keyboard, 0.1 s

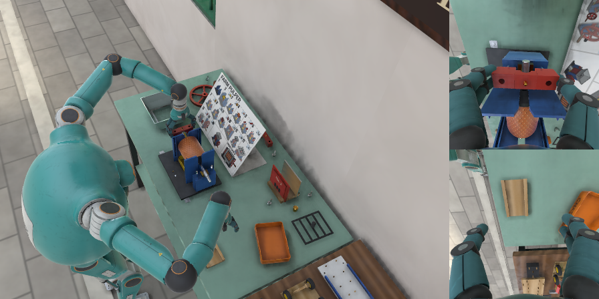R 31 1409 738, 0 100 1, 89 0 45, 123, tips 0 -70 145, 12 69 147, -12 69 147. L -145 1425 1279, 1 100 -2, 89 0 46, 94, tips 0 58 146, 12 -53 147, -12 -53 147. Base. Camera 1581, 3 77 63, 100 -4 0

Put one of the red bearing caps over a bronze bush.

R> x1 L> f5 x15
